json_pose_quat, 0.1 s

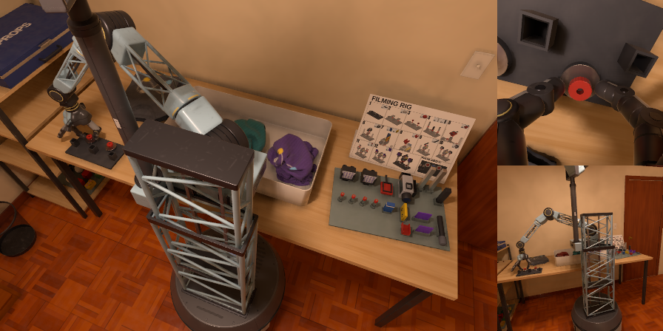R 200 774 48, 1 0 -100, -22 98 0, 35, tips 0 -30 176, 30 125 157, 0 28 178, -30 124 157. Base. Camera -507 -310 1181, 57 22 -79, 36 -93 0
{"arm": {"position": [0.200, 0.774, 0.048], "rotation": [0.003, -0.109, 0.994, -0.001], "gripper": 0.035, "thumb": [0.000, -0.030, 0.176], "index": [0.030, 0.125, 0.157], "middle": [0.000, 0.028, 0.178], "ring": [-0.030, 0.124, 0.157]}, "base": [0.000, 0.000, 0.000]}

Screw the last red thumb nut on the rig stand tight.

{"arm": {"position": [0.200, 0.773, 0.049], "rotation": [0.002, -0.107, 0.994, -0.001], "gripper": 0.029, "thumb": [0.000, -0.026, 0.176], "middle": [0.000, 0.024, 0.178], "ring": [-0.030, 0.124, 0.158]}}
